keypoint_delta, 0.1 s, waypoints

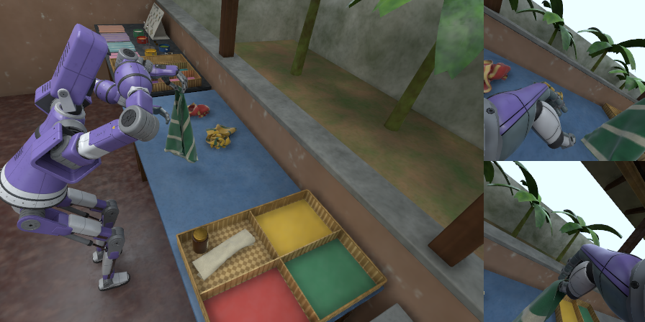R -195 528 1018, 49 87 10, 85 -50 18, 0, tips 16 42 122, 21 56 125, 4 57 124, -13 53 122. L -339 834 1215, 61 42 -67, -74 0 -67, 45, tips 14 -17 124, 21 -77 125, 4 -77 125, -12 -77 122. Base. Camera 1025, 7 66 75, 99 -11 0

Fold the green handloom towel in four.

R502500499501501500501501500t501508497i500494498m500499499 L502500500496502497503501502t500500500i500500500m500500500r500500500
